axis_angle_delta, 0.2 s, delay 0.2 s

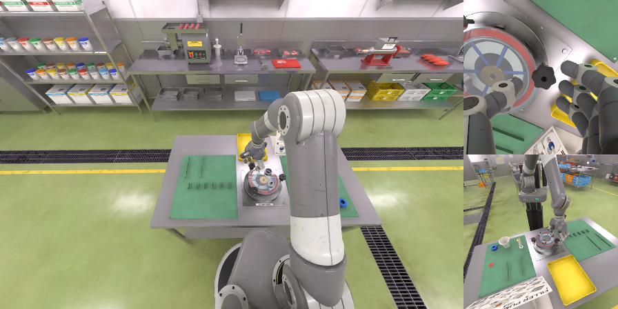R 531 283 142, 0 0 -100, 58 81 0, 52, tips 0 -38 176, 30 36 178, 0 37 178, -30 36 178. Base. Camera 8 188 911, 55 25 -80, 41 -91 0

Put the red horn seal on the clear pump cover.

position: 0.9 -2.7 3.2; rotation: -0.41 0.85 -0.34 0.2; gripper: 5.2; thumb: 0.0 0.0 0.0; index: 0.0 -0.1 -0.1; middle: 0.0 0.0 0.0; ring: 0.0 0.0 0.0
base: 0.0 0.0 0.0
